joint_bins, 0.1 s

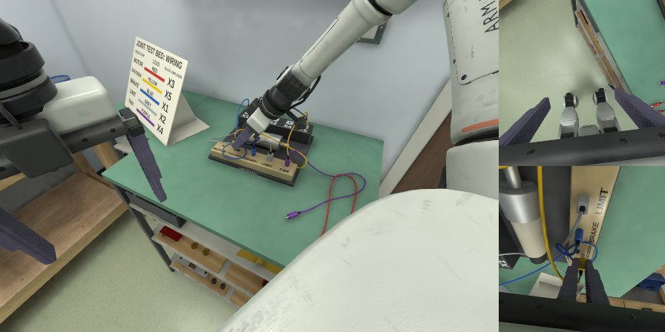R joints -40 146 -7 101 -146 -14 92, 557 -365 84, 52 24 -82, -41 91 0, 13. L joints 112 12 -85 95 -68 97 -94, 373 -10 244, 0 0 -100, 0 -100 0, 128. Torso joints 357. Base. Head -40 44. Camera 133 -53 490, 55 -47 -69, -65 -76 0

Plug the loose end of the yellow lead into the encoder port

127 127 128 125 126 127 129 0 128 128 128 128 128 128 128 255 128 128 128 128 128 128
